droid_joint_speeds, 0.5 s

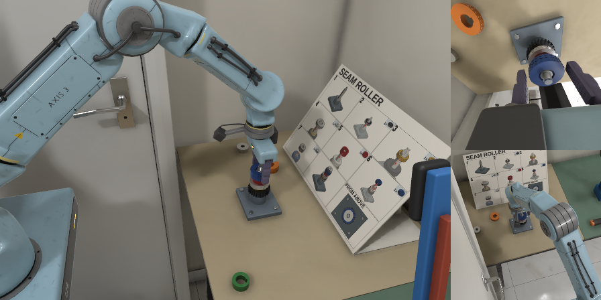R joints -17 48 -2 85 -12 55 -1, 630 153 113, 0 0 -100, -1 -100 0, 59. Torso joints 542. Base. Camera 384 -504 668, 20 78 -60, 97 -24 0

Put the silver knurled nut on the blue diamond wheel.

[-0.01, -0.07, -0.01, -0.02, -0.03, 0.11, -0.03, 0.18, 0.000, 0.000, 0.000, 0.000]
